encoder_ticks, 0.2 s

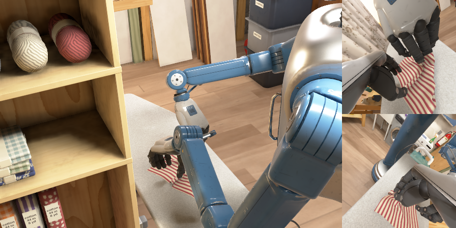R joints 30 51 -45 95 86 -97 -111, 542 -363 965, 7 -5 -100, -79 60 -9, 0, tips 21 59 175, 30 76 178, 6 72 175, -17 97 172, -39 73 155. L joints 18 0 -53 94 0 -67 23, 590 -221 936, 4 -4 -100, -83 56 -5, 60, tips 21 -26 177, 30 -107 178, 6 -107 178, -18 -108 173, -39 -111 155. Torso joints 641. Camera 85 985 2028, 32 -78 -54, -93 -36 -5
2386,2628,1535,3128,3024,945,781,0,21,59,175,30,76,178,6,72,175,-17,97,172,-39,73,155,2254,2047,1443,3116,2051,1288,2309,60,21,-26,177,30,-107,178,6,-107,178,-18,-108,173,-39,-111,155,641

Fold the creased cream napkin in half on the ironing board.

2385,2629,1535,3129,3024,946,782,0,23,69,171,29,65,174,6,72,176,-18,97,172,-39,72,155,2291,2032,1435,3069,2071,1273,2327,60,21,-26,177,30,-107,178,6,-108,178,-18,-107,173,-39,-111,155,641
